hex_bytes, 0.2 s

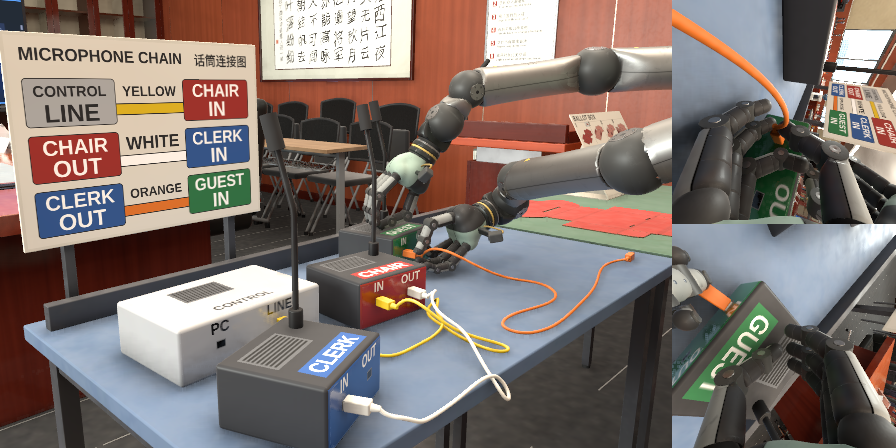R 86 259 1170, -56 81 -17, -79 -58 -20, 3, tips 0 -11 144, 23 10 147, 0 10 147, -23 10 147. L 161 306 1109, -84 33 -44, -29 -94 -14, 1, tips 0 2 140, 23 -23 147, 0 -17 148, -23 19 112. Base. Camera 1135, 0 22 97, 100 0 0

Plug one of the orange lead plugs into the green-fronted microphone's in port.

800800800800800800DBD8008008008008008008008008008008008008267EF7F5800800800FFF8008008008008008008008008008008008008047FF7FD
